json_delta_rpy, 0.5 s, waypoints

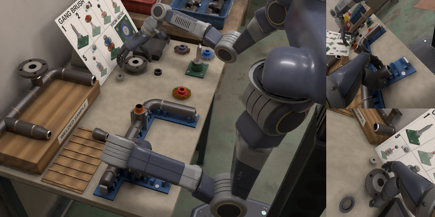R 604 -316 30, 0 0 -100, 81 58 0, 96, tips 15 -15 121, 21 111 121, 4 112 122, -13 111 120, -28 108 100. L 383 184 43, 0 0 -100, -2 100 0, 34, tips 15 -22 124, 24 -71 125, 6 -71 125, -10 -43 56, -22 -42 51. Base. Camera 145 749 880, 21 -69 -69, -95 -32 2

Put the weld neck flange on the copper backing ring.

{"right": {"position": {"x": 0.0, "y": 0.1, "z": -0.5}, "thumb": {"thumb_x": -0.1, "thumb_y": 6.0, "thumb_z": 2.8}, "index": {"index_x": -0.2, "index_y": -7.0, "index_z": 3.2}, "middle": {"middle_x": 0.0, "middle_y": -5.7, "middle_z": 2.8}, "ring": {"ring_x": 0.0, "ring_y": -7.1, "ring_z": 1.7}, "little": {"little_x": 0.9, "little_y": -5.9, "little_z": 3.4}}, "left": {"position": {"x": 0.1, "y": -0.2, "z": 0.0}, "rotation": {"roll": 0.0, "pitch": 0.1, "yaw": 0.1}, "grip": 0.47, "thumb": {"thumb_x": -0.1, "thumb_y": 7.1, "thumb_z": 0.1}, "index": {"index_x": 0.1, "index_y": -7.2, "index_z": 0.0}, "middle": {"middle_x": 0.0, "middle_y": -7.2, "middle_z": 0.0}, "ring": {"ring_x": 0.0, "ring_y": 2.0, "ring_z": 3.0}, "little": {"little_x": 0.0, "little_y": 2.0, "little_z": 2.0}}}
